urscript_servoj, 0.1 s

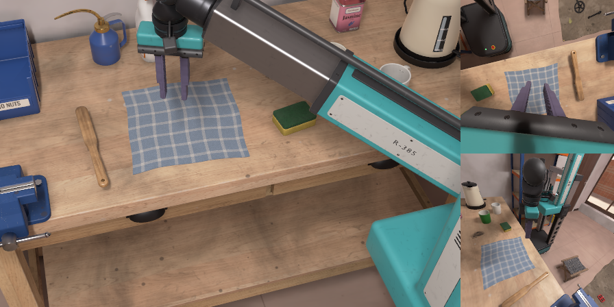R joints -48 107 219 1 -107 70, 517 528 1097, -1 1 -100, 37 93 0, 34. Torso joints 624. Camera -483 715 2058, 63 -20 -75, -28 -96 2
servoj([-0.8428, 1.8752, 0.219, 0.0100, -1.8739, 1.2208])
rq_move(188)
set_torso([0.624])

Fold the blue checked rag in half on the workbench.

servoj([-0.7706, 1.8713, 0.231, -0.0025, -1.8662, 1.2408])
